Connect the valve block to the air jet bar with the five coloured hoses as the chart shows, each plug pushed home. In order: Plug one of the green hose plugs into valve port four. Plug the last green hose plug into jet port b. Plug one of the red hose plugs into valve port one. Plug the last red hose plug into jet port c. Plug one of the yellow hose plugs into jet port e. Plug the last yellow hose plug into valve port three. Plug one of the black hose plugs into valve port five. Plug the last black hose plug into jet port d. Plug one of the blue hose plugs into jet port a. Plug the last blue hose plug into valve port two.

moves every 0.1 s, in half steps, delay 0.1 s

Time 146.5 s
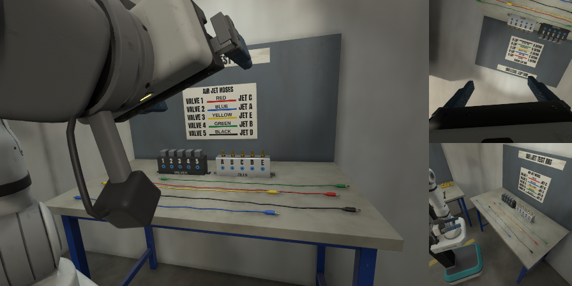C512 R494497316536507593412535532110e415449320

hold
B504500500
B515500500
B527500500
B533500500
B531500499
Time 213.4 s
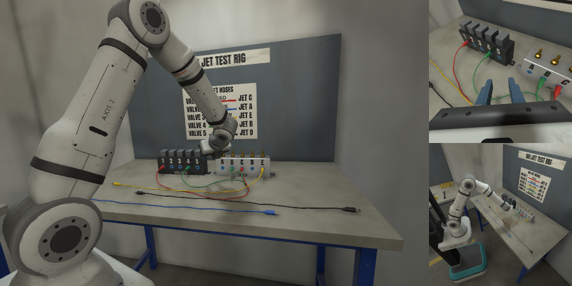C512 R484563462468562572591499542032e461462367

R368500513499472502500
R366496514500472500500
R366496511500472500500
R366498508500472500500
R368502513500474500500
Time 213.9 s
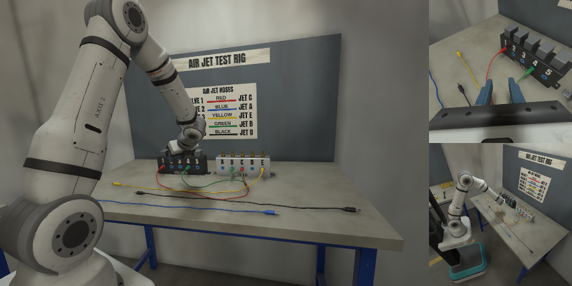C512 R448562465451562561578500563032e449460370

R367506517500474500500
R368510518499472502500
R371512521499472502500
R370510522498470499500
R370512522500470497500
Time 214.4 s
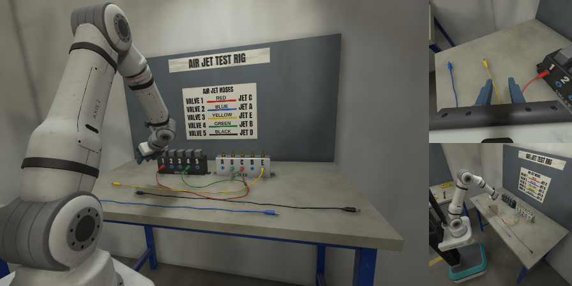C512 R413564470437563546560500580032e438462377

R374520523500470500500
R389526525500472500500
R409532529498474499500
R432532529498478499500
R458530522498484499500
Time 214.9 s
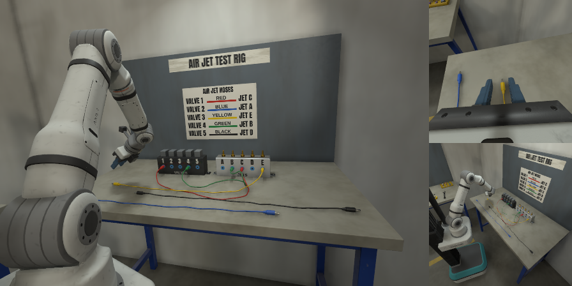C512 R382570476429564528536500593032e427471390

R480520512501490498500
R492508504
hold
hold
hold
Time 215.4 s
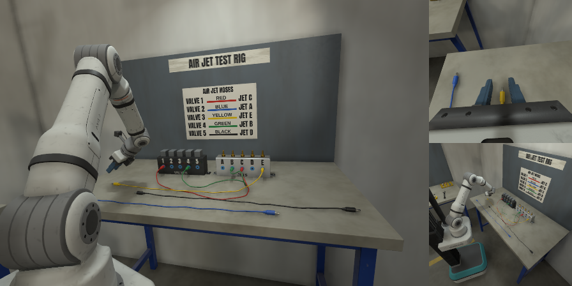C512 R376575479427565522528500596032e424476396

hold
R506510499500502500500
R510524498500504500500
R514544493500508500500
R513556490499510502500
R512556492500508500500
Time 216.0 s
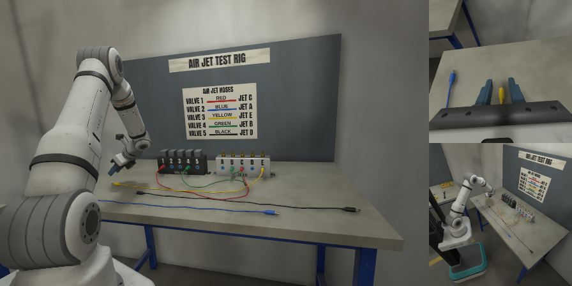C512 R378580479428565524531500595032e425477398

R508548494500506500500
R503534497
R501522498
R500512500
R498506499
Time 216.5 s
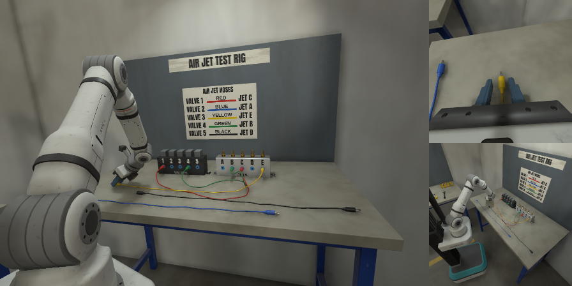C512 R380591477429565527536500593032e425482402

hold
hold
R498500499500500500469
hold
hold
R499500502
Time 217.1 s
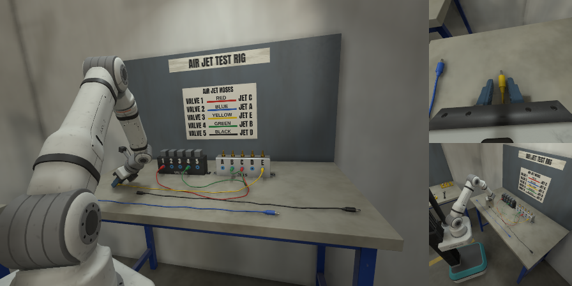C512 R379592477429565527536500593024e425482402

hold
hold
hold
hold
R501486506500510500500
R505470512500522500500
